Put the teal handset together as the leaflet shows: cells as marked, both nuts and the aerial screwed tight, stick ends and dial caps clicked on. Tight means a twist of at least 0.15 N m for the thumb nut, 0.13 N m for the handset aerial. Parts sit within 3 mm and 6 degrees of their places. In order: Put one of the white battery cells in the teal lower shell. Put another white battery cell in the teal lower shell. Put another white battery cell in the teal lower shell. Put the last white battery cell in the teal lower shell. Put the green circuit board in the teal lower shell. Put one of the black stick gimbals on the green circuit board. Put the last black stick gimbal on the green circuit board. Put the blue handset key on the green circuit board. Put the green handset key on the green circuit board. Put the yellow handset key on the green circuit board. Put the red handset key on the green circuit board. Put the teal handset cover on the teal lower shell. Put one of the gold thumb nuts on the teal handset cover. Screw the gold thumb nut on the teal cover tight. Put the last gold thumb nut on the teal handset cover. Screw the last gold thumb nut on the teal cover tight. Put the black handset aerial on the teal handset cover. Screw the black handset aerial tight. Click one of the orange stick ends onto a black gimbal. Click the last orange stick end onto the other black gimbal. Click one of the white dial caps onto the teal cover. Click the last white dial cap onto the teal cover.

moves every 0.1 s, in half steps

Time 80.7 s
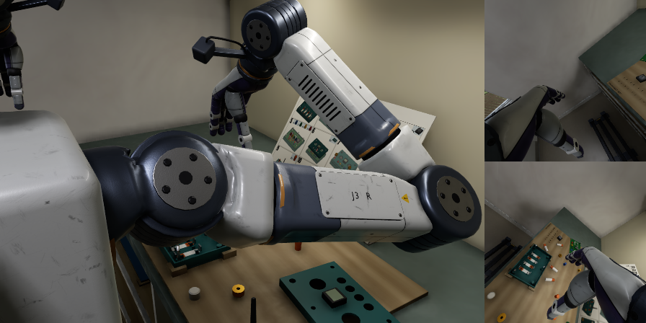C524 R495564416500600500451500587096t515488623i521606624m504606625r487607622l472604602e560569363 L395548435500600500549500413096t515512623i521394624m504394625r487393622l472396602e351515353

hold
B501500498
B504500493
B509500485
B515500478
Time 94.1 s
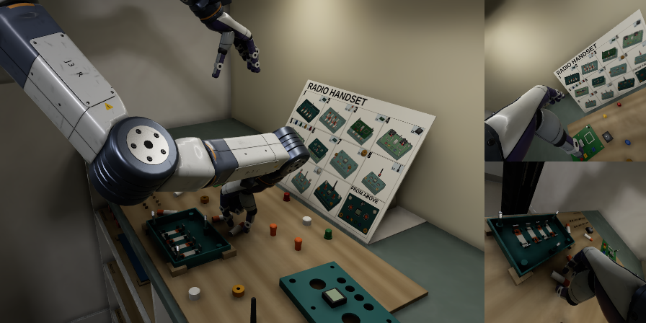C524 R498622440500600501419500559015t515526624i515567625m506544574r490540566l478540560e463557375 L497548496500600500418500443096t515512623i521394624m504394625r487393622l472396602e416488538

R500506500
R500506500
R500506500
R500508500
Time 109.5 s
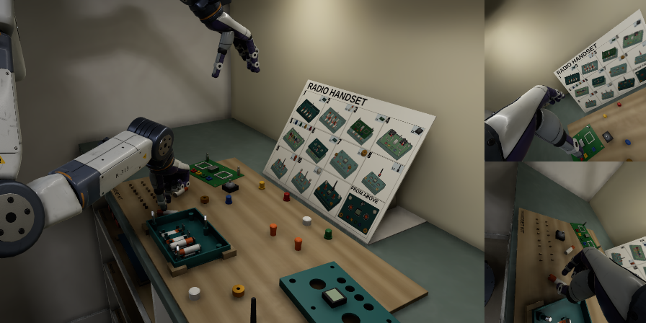C524 R455618458500600500514500599008t515531624i515563625m506543574r490541566l479539559e420571360 L497548496500600500418500443096t515512623i521394624m504394625r487393622l472396602e416488538

R500510500
hold
hold
hold
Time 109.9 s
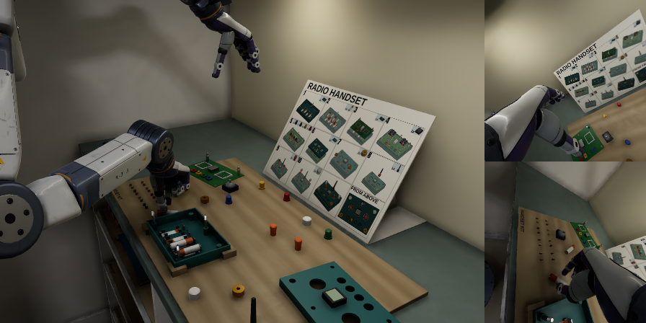C524 R455619458500600500514500599008t515531624i515563625m506543574r490541566l479539559e419571360 L497548496500600500418500443096t515512623i521394624m504394625r487393622l472396602e416488538

R499512498499498498500t500498500i500502500
R499524496
R499528496i500501500
R499520498
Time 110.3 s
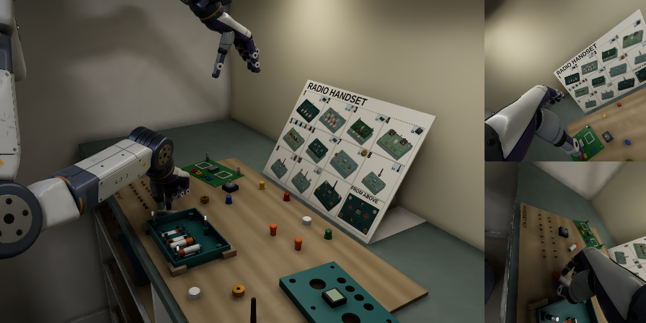C524 R455623458500600500513500599011t515529624i515565625m506544574r490541566l479539559e419571360 L497548496500600500418500443096t515512623i521394624m504394625r487393622l472396602e416488538

R500510500
hold
hold
R502502501t500505500i500496500
hold
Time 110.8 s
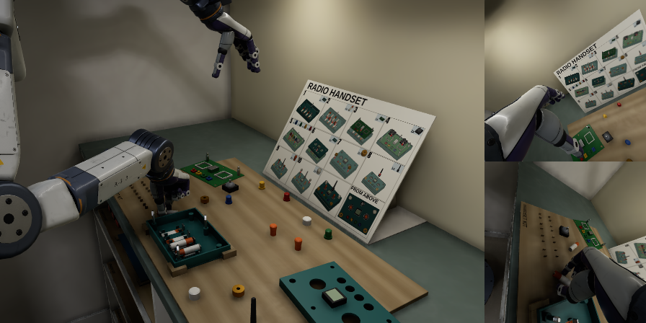C524 R455623458500600500513500599010t515529624i515564625m506544574r490541566l479539559e418571360 L497548496500600500418500443096t515512623i521394624m504394625r487393622l472396602e416488538

Rt500505500i500495500
Rt500505500i501495500
Rt500505500i501494500
Rt500501500i501493500
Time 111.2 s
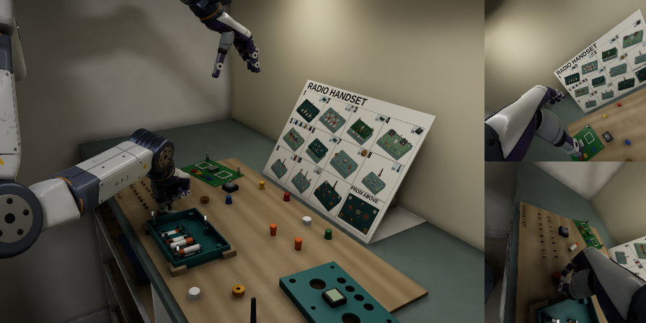C524 R456623458501600500513500599003t515534625i516560626m506544574r490541566l479539559e419571360 L497548496500600500418500443096t515512623i521394624m504394625r487393622l472396602e416488538

Rt500504498i501495498
Rt500509497i501491496m500500497r500500498l500500498
Rt501513496i502488495r500500497l501500497
R499492498m500500497
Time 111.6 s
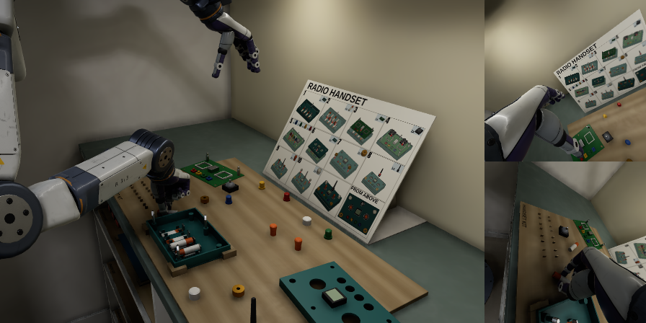C524 R455623458500600500513500599001t515535624i516559626m506544572r490541563l479539557e419571360 L497548496500600500418500443096t515512623i521394624m504394625r487393622l472396602e416488538

R499474498m500500497r500500497l501501497
R505458488501492502500m500500497r500500497
R511454472501478502500m500500497l500500498
R522462440500456500500m500500497r500500497l500500498
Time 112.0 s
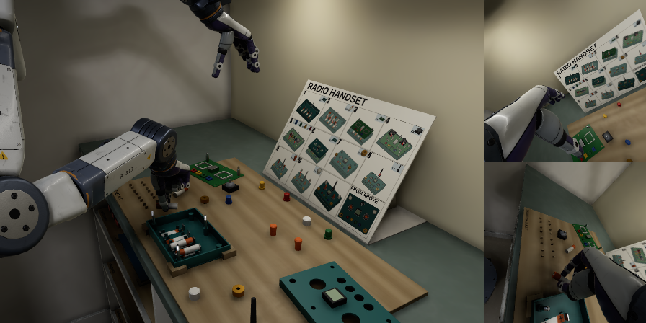C524 R456616455500600500505500600001t515535624i516558626m506544568r491541560l479540554e423568357 L497548496500600500418500443096t515512623i521394624m504394625r487393622l472396602e416488538

R535480409500434500500e597416425
R542496392500426500500t502512496m500500497r499501497l500501498e594406430
R540504397501428502500e573420450
R530508423501446502500m500500497l500501498
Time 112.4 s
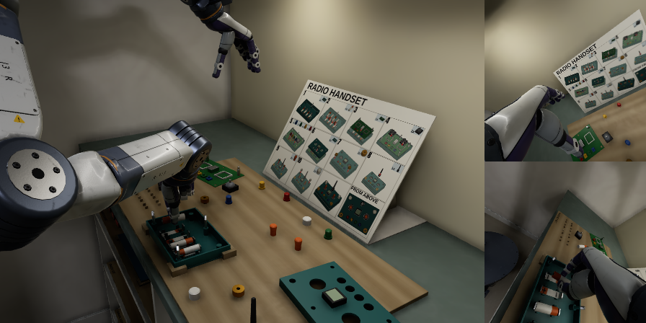C524 R463615436500600500460500592001t515535624i516559626m506544565r490541557l479541552e439553344 L498548496500600500418500443096t515512623i521394624m504394625r487393622l472396602e416488538

R517516456501466502500r500501499
R507520479
Rm500501499r500501499
R501506498
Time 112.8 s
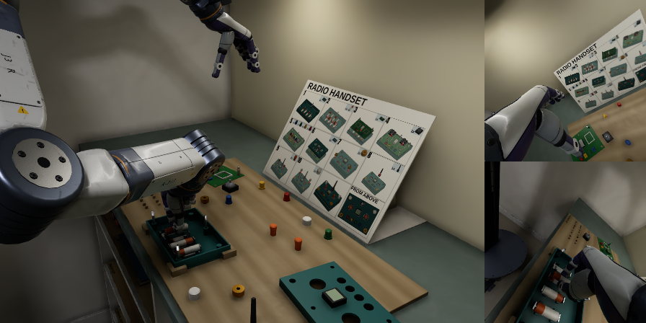C524 R465618432500600500451500587002t515535624i516559626m507545563r490542556l478541551e442550344 L497548496500600500418500443096t515512623i521394624m504394625r487393622l472396602e416488538

hold
hold
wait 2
R501502502
R500504500500504500500
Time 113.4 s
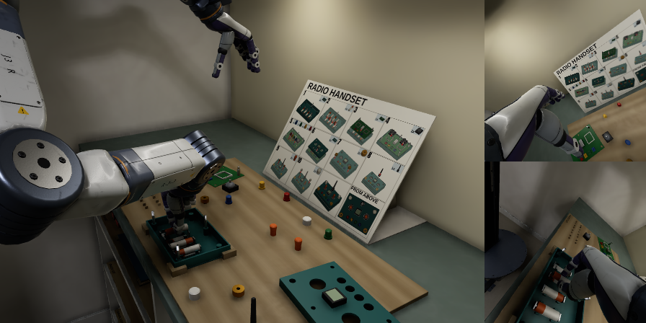C524 R465618432499600500451500587002t515535624i516559626m507545563r490542556l478541551e442550344 L497548496500600500418500443096t515512623i521394624m504394625r487393622l472396602e416488538

R500506500
R500508500499504498500
R500508500
R500510500
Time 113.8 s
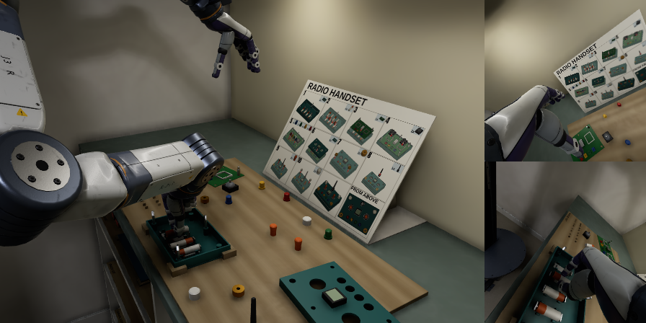C524 R465619432500600500453500588002t515535624i516559626m507545563r490542556l478541551e441551344 L497548496500600500418500443096t515512623i521394624m504394625r487393622l472396602e416488538

R500512500
R500512500
R500512500
R500512500
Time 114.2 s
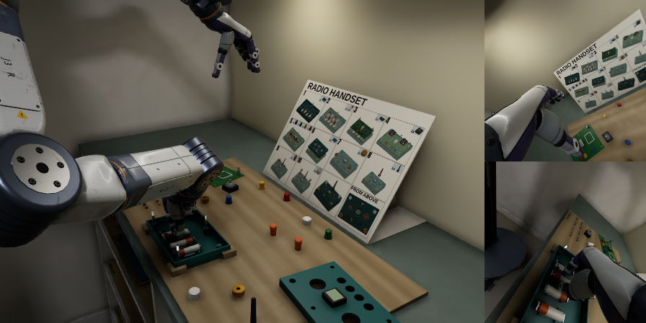C524 R465621432500600500453500588002t515535624i516559626m507545563r490542556l478541551e441551344 L497548496500600500418500443096t515512623i521394624m504394625r487393622l472396602e416488538

R500510500
hold
R500500500
hold
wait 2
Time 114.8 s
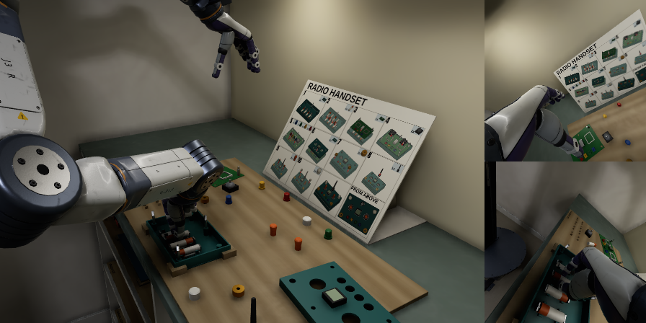C524 R465622432500600500453500588002t515535624i516559626m507545563r490542556l478541551e440552345 L497548496500600500418500443096t515512623i521394624m504394625r487393622l472396602e416488538

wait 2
R500502500t502508497i501491497 L488500508r500501500
Rt500503499i500497499 L474500520
Rt500499500i500501500 L447500540
R500498500t500497500i500503500 L425500557
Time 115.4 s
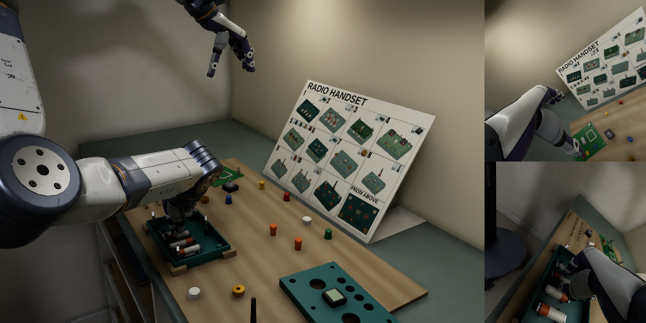C524 R465623432500600500453500588003t515534624i516559626m507545563r490542556l478541551e440552345 L493548499500600500418500443096t515512623i521394624m504394625r487394622l472396602e412487543

R499482504t500496500i500504500 L402500573
R499466513500496500500 L388500582
R497458547500486500500m500500502r500499502l500499501 L383500585
R492460588500472500500m500501504r500497503l500498505 L383500585
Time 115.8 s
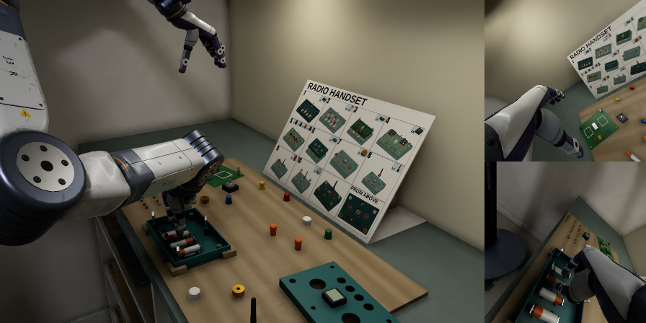C524 R465618435500600500451500587009t515530624i516563626m507545563r490542557l478541551e443552346 L473548514501600500418501443096t515512623i521394624m504394625r487394622l472396602e395485560

R489474630500462500500m500499504r500499506l500499504 L385500585
R487488653500454500500i499500500m500499507r500499504l500499503 L385504586
R486498664500450500500r500500503l501500502 L385514586
R484500663500450500500m500501504r500500502 L387526584
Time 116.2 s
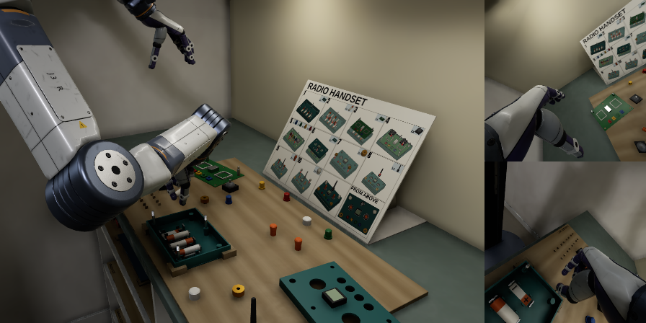C524 R462614462500600500428500570009t515530624i515564626m507544571r490540562l478539556e453563372 L451549530501600500418501443096t515512623i521394624m504394625r487394622l472396602e370486573

R486504641500456500500m500500502r500500502l501500502 L395546576
R488510613500464500500m500500502r500500502l500500502 L406560566
R493518573500478500500r500500502 L431570549
R498496478500508500500r500500502l500500502 L496498501
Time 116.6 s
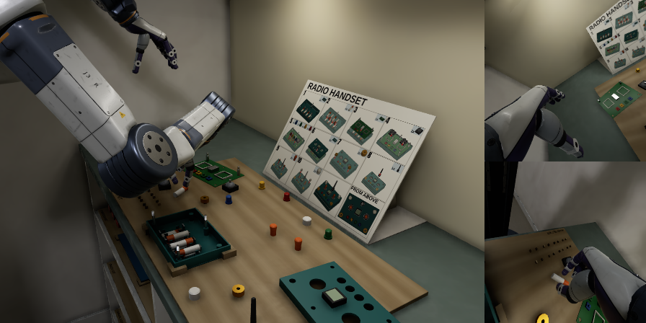C524 R460616484500600500414500550009t515530624i515564626m507544573r490540565l479539558e458565399 L440553538500600500418500443096t515512623i521394624m504394625r487394622l472396602e356489577

Rm499499501 L494500502
R504488455
hold
L500504506
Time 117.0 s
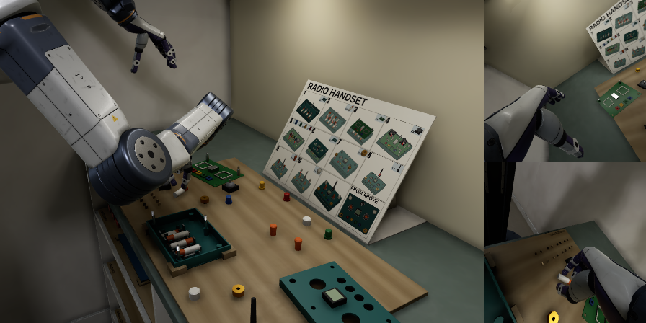C524 R460615478500600500417500556008t515530624i515563626m506543574r490540566l479539559e457565391 L439553537500600500418500443096t515512623i521394624m504394625r487394622l472396602e356489577

L502504508500502500500
L510504506
L521506517
L538510531
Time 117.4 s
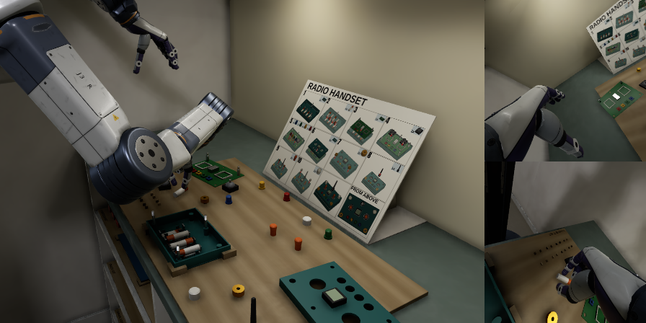C524 R460615478500600500417500556008t515530624i515563626m506543574r490540566l479539559e457565391 L441554539500600500417500444096t515512623i521394624m504394625r487394622l472396602e356489577

L556514544
L575518558
L587522567
L593524573
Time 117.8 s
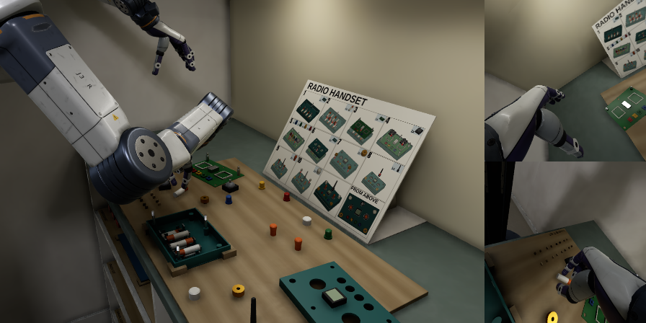C524 R460615478500600500417500556008t515530624i515563626m506543574r490540566l479539559e457565391 L454557549500600500417500444096t515512623i521394624m504394625r487394622l472396602e362491576

L593522573e553510487
L585520565e552510485
L572516557e551504483
L553514541e534510488
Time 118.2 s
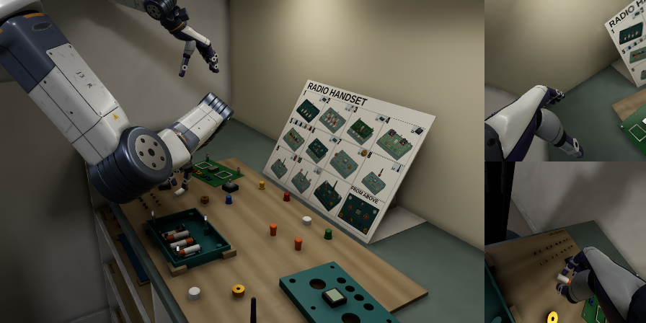C524 R460615478500600500417500556008t515530624i515563626m506543574r490540566l479539559e457565391 L470561562499600500417499444096t515512623i521394624m504394625r487394622l472396602e372493573

R500498500 L535508528e524506491
L516504514
L505502505
hold
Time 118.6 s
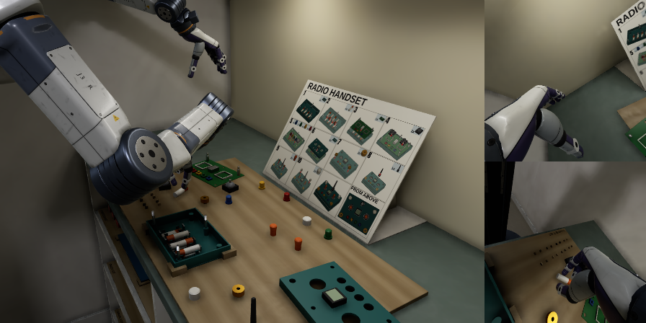C524 R460615478500600500417500556008t515530624i515563626m506543574r490540566l479539559e457566391 L474562566500600500417500444096t515512623i521394624m504394625r487394622l472396602e375494572

hold
R499492504500498500500t500498500i500502500
R499486513500496500500t500494500i500506500
R497498532500490500500
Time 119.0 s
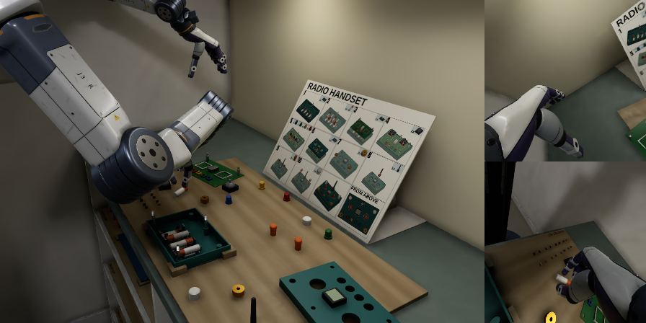C524 R460614479500600500416500555011t515528624i515565626m506543574r490540566l479539559e458565392 L475562566500600500417500444096t515512623i521394624m504394625r487394622l472396602e375494572

R497516547500486500500
R495530541500488500500
R498528521
R499520504
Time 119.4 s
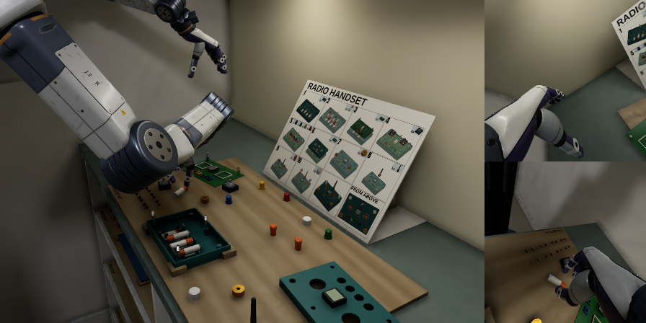C524 R460618486500600500413500549017t515524624i515569626m506543574r490540566l479539559e458566400 L474563566500600500417500444096t515512623i521394624m504394625r487394622l472396602e375494572

hold
R500502500
hold
hold
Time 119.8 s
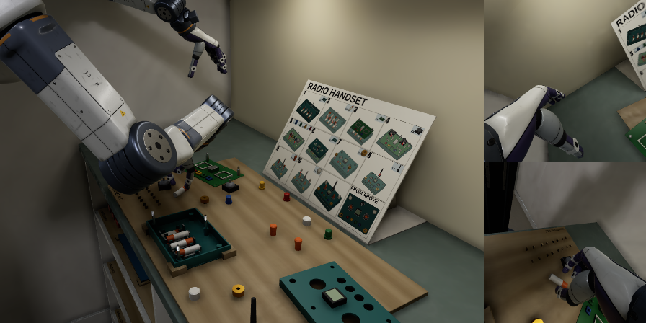C524 R460619486500600500413500549017t515524624i515569626m506543574r490540566l479539559e458566401 L474562565500600500417500444096t515512623i521394624m504394625r487394622l472396602e375494572

hold
hold
R502512499t500505501i500494500
R502522501
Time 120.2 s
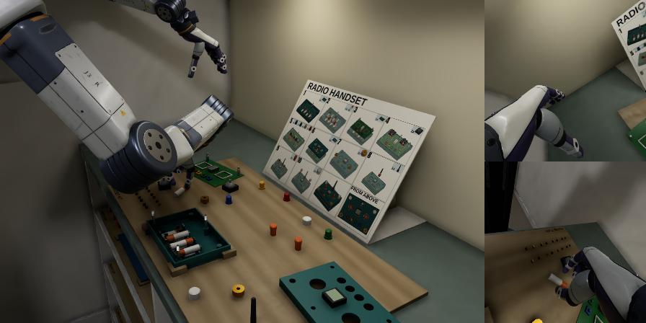C524 R460619486500600500413500549016t515525624i515568626m506543574r490540566l479539559e458566401 L474562566500600500417500444096t515512623i521394624m504394625r487394622l472396602e375494572

R502528501t500505500i500494500
R501520502t500506500i500493500
R501512502t500506500i500494500
R500504500t500505500i501493500
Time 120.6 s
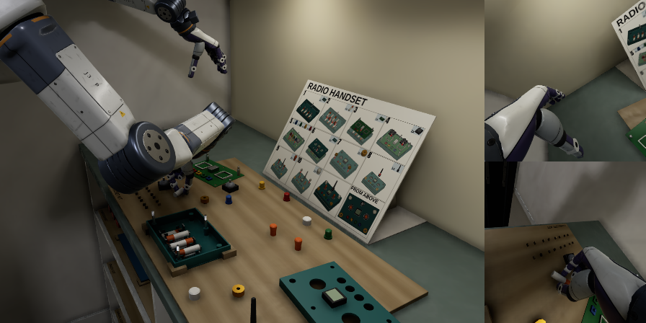C524 R460623486500600500413500549004t515532625i515560626m506543574r490540566l479539559e457567402 L474562566500600500417500444096t515512623i521394624m504394625r487394622l472396602e375494572

Rt500502499i501493499
Rt500505498i501494498
Rt501510497i502491496m500500498r500500498l500500498
Rt501515496i502488495m501500497r500500497l501500497
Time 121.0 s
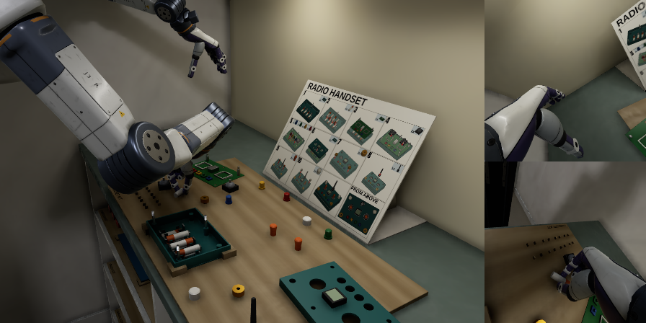C524 R460623486500600500413500549003t515533625i516557626m506543574r490540566l479539559e457567402 L474562566500600500417500444096t515512623i521394624m504394625r487394622l472396602e375494572

Rt501514496
Rm500500497r500500497l501501497
R500498500m500500497r500500497
R500484500t502512496m500500497l500500498
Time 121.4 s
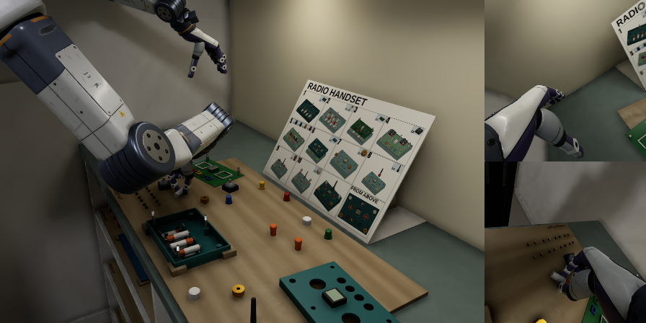C524 R460623486500600500413500549002t515534625i516557625m506543570r490540562l479540555e457567402 L474562566500600500417500444096t515512623i521394624m504394625r487394622l472396602e375494572

R500468492500504500500m500500497r500500497l500500498
R502452462500512500500
R502450425500524500500m500500497r500501497l500501498
R502464383500536500500
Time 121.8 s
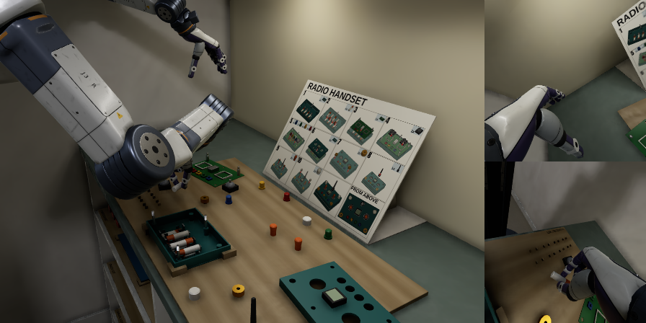C524 R460617482500600500415500553002t515534624i516557625m506544567r490540559l479540553e457566393 L475563566500600500417500444096t515512623i521394624m504394625r487394622l472396602e375494572

R502484360500544500500m500500497l500501498
R503498348500548500500r500501499
R504500351500548500500
R501506371500542500500m500501499r499501499
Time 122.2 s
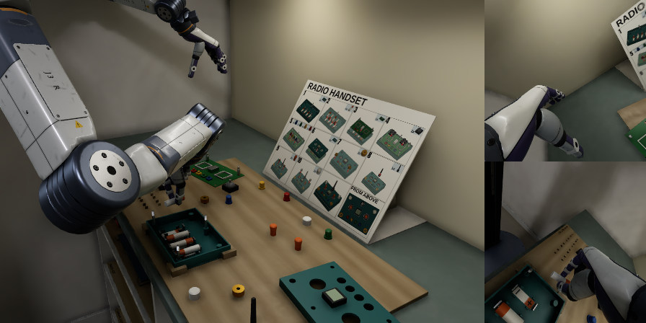C524 R461614453501600501437500578002t515534624i516557625m507544564r490541557l478541551e450559361 L475562565500600500417500444096t515512623i521394624m504394625r487394622l472396602e375494572

R502514398498534501500e454448397
R501520437498522501500
R501522468m500501499r500502499
R502518491
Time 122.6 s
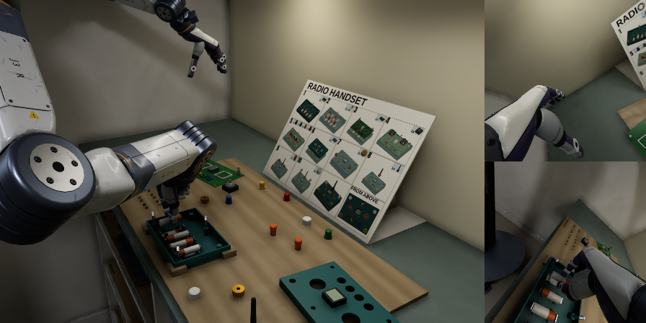C524 R461616439500600500450500587002t515534624i516557625m507545563r490542556l478541551e443552347 L474562565500600500417500444096t515512623i521394624m504394625r487394622l472396602e375494572

R502510499500500500500
R501504502
R500502500
hold
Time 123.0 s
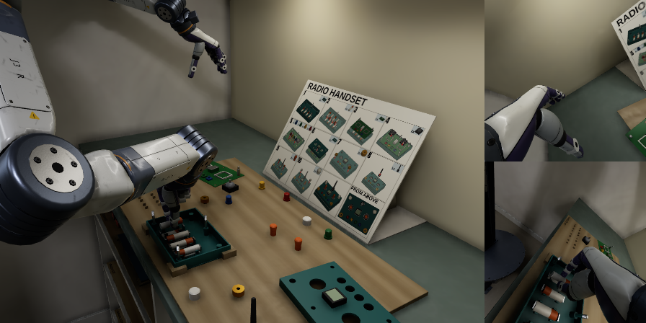C524 R461618438500600500451500587003t515534624i516557625m507545563r490543556l478541551e443553347 L474562566500600500417500444096t515512623i521394624m504394625r487394622l472396602e375494572

hold
hold
R499502502
R499504504500502500500
R499506504500504500500
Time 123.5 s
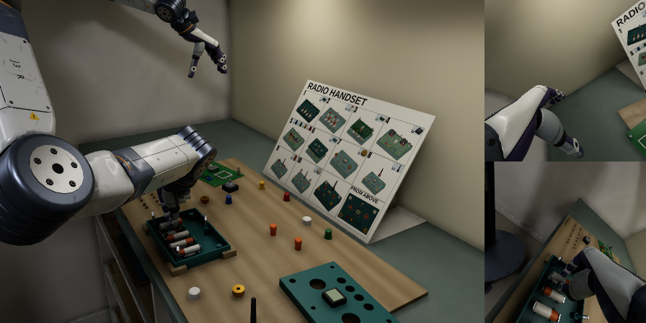C524 R461618438500600500451500587003t515534624i516557625m507545563r490543556l478541551e443553347 L475562566500600500417500444096t515512623i521394624m504394625r487394622l472396602e375494572

R501508502
R500508500
R500510500
R500510500
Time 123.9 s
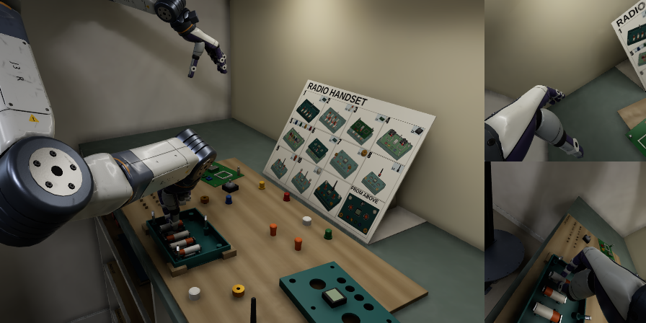C524 R461620439500600500452500588003t515534624i516557625m507545563r490543556l478541551e442554348 L474562566500600500417500444096t515512623i521394624m504394625r487394622l472396602e375494572

R500512500
R500512500
R500512500
R500510500
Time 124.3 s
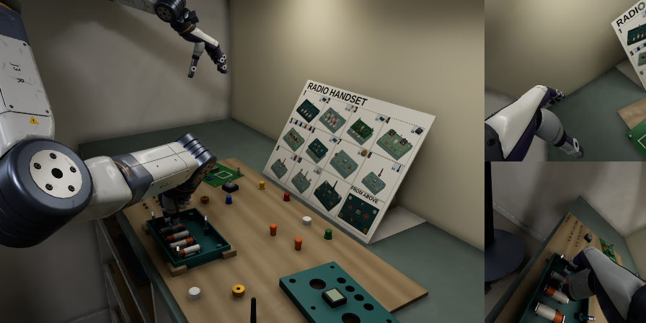C524 R461622439500600500452500588003t515534624i516557625m507545563r490543556l478541551e442555348 L474562566500600500417500444096t515512623i521394624m504394625r487394622l472396602e375494572

hold
R500500500
hold
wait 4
Rt502511497i502490497
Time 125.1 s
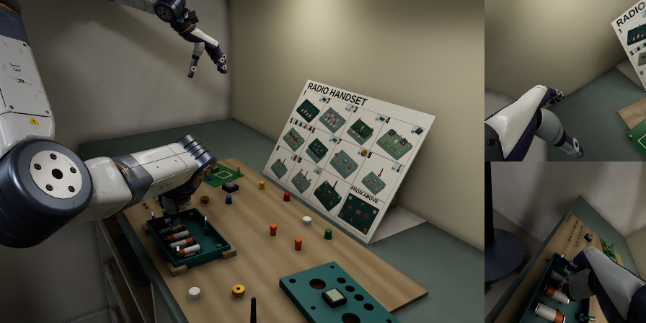C524 R461623439501600500452500588003t515534624i516557625m507545563r490543556l478541551e442555348 L474562566500600500417500444096t515512623i521394624m504394625r487394622l472396602e375494572

R500502500t501505499i501495499
Rt500499500i500501500
R500498500t499497500i499503500
R500488500t500496500i499504500
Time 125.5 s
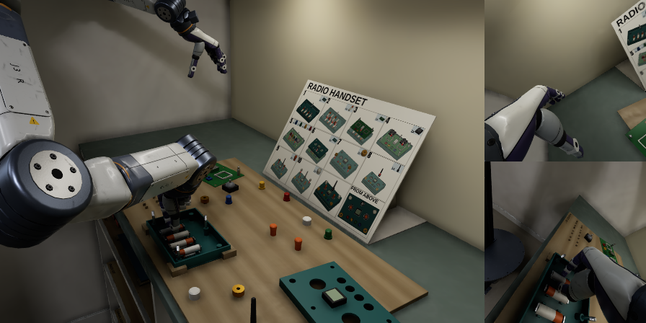C524 R461622439500600500452500588006t515531625i516559626m507545563r490543556l478541551e442555348 L474562566500600500417500444096t515512623i521394624m504394625r487394622l472396602e375494572

R501472502
R504456513t500499500i499503500m500499503r500498502l500499502
R505448526m500500504r500499504l500499503
R507460531i500502500m500500505r500498507l501497504
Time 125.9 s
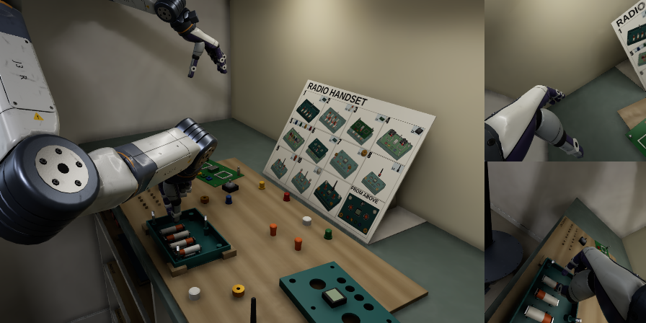C524 R462614442501600500452500588010t515529625i515563626m507545566r490542559l478540553e444553348 L474562566500600500417500444096t515512623i521394624m504394625r487394622l472396602e375494572

R506478527m500497505l501499505
R505492517m500498505r500500504
Rm500499504r500500502l500500503
Rr500500502
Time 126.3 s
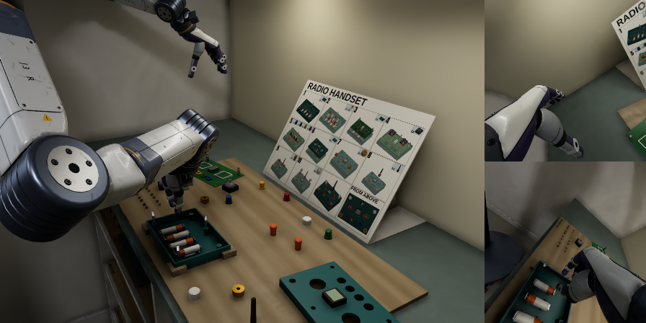C524 R463612445501600500452501588009t515529625i515564626m507543571r490541564l479539558e446555351 L475562566500600500417500444096t515512623i521394624m504394625r487394622l472396602e375494572

Rm499500502l500500502
Rm499500502
Rr500499501
Rm500501502
Rt500499500i500502500
Rt499491502i500512502m500501512
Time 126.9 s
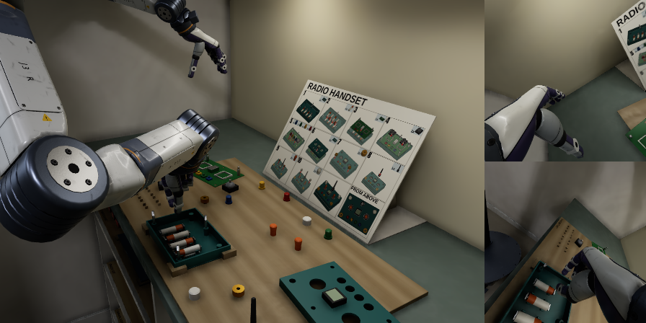C524 R463612445501600500452500588010t515529625i515565626m506543575r490540566l478539559e446555351 L474562566500600500417500444096t515512623i521394624m504394625r487394622l472396602e375494572

Rt499476502i501526502m499509532
Rt500465499i504534499m498537546
Rt501468497i506527497m499558537
Ri505517496m501551517
